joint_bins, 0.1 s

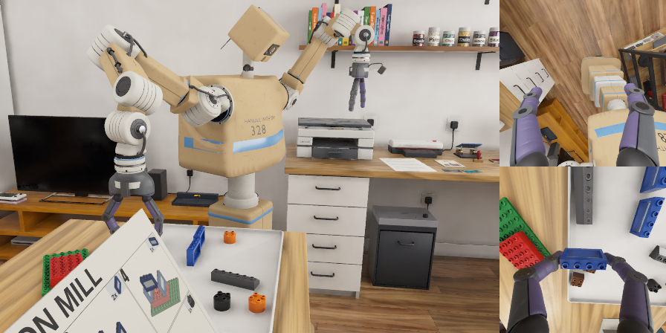R joints 31 127 -61 104 -57 25 59, 124 -646 81, 0 1 -100, 91 42 0, 57, tips 0 -36 146, 0 37 146. L joints 156 20 -120 96 -84 57 -117, 343 222 306, 0 0 -100, 0 -100 0, 126, tips 0 75 146, 0 -74 147. Torso joints 431. Base. Camera 731 -1225 437, -48 84 -24, 87 50 1

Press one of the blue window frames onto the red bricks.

130 133 116 125 134 130 107 85 128 128 128 128 128 128 128 128 128 128 128 128 128 255 128 128 128 128 128 128 128 128 128 128
